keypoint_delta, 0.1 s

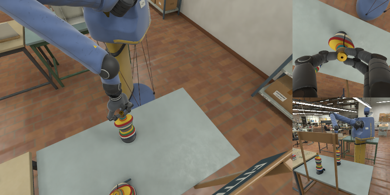R -151 732 393, 0 100 0, 72 0 69, 15, tips 0 -20 158, 15 18 160, -15 16 160. Base. Camera 1076, -1 82 57, 100 1 0

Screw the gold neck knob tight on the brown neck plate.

R500500503505501517493501483t500514492i500488494m500489495 B500500500
